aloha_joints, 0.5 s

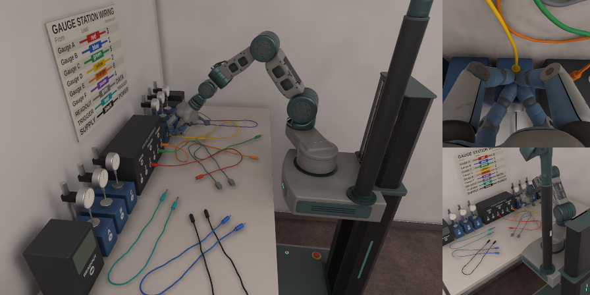R joints 72 -61 30 106 -10 5 -56, 656 -210 923, 63 4 -77, 50 74 45, 6, tips 0 -16 155, 12 0 154, 0 9 152, -8 0 152. Torso joints 589. Base. Camera 287 956 1566, 11 -85 -52, -99 -13 0
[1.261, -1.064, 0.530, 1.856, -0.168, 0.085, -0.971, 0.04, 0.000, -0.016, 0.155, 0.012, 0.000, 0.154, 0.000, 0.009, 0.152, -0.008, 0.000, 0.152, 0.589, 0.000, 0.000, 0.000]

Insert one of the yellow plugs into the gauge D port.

[1.338, -1.119, 0.564, 1.944, -0.226, -0.201, -1.021, 0.00, 0.000, -0.016, 0.158, 0.014, 0.000, 0.157, 0.000, 0.014, 0.157, -0.014, 0.000, 0.158, 0.588, 0.000, 0.000, 0.000]
